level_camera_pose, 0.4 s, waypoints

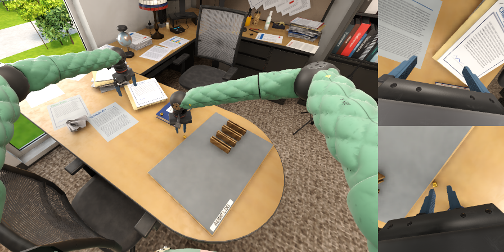R -43 710 595, 0 100 0, -99 0 -16, 28. L -373 631 857, 0 100 0, 55 0 84, 110. Base. Head 2 48. Camera 783, 0 75 66, 100 0 0
R489678399500600500401500484028 L407658464500600500555500584110 B500500500 E500500

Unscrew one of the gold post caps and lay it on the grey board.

R494688400500600500400500493028
